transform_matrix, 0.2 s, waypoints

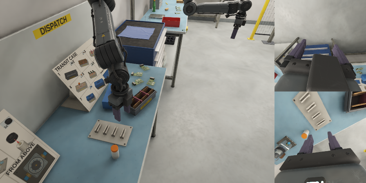R 154 -715 171, 0 0 -100, 13 99 0, 50. L 461 363 217, 0 0 -100, 0 -100 0, 94. Base. Camera 465 -1112 708, -39 66 -64, 86 51 -1
right matrix: -0.992 0.129 0.000 0.154 0.129 0.992 0.003 -0.715 0.001 0.003 -1.000 0.171; gripper: 0.050
left matrix: 1.000 0.000 0.000 0.461 0.000 -1.000 0.000 0.363 0.000 0.000 -1.000 0.217; gripper: 0.094
base: 0.000 0.000 0.000

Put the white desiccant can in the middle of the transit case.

right matrix: -0.991 0.130 -0.001 0.163 0.130 0.991 -0.002 -0.757 0.001 -0.002 -1.000 0.183
left matrix: 1.000 0.000 0.000 0.461 0.000 -1.000 0.000 0.363 0.000 0.000 -1.000 0.218
